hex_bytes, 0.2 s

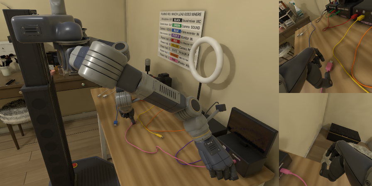R 274 464 391, 35 93 11, 30 0 -95, 11, tips 17 29 106, 17 65 108, 6 43 74, -10 40 66, -22 39 59. L -35 540 791, 23 97 6, 26 0 -97, 23, tips 17 -21 106, 17 -73 107, 6 -44 74, -9 -40 66, -21 -39 60. Base. Camera 567, 0 43 91, 100 0 0

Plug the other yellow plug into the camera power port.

800800800800800800E3A80080080080080080080080080080080080080080080085E8807EC7AE812928C25800800800800800800800800800800800800800800800800800800
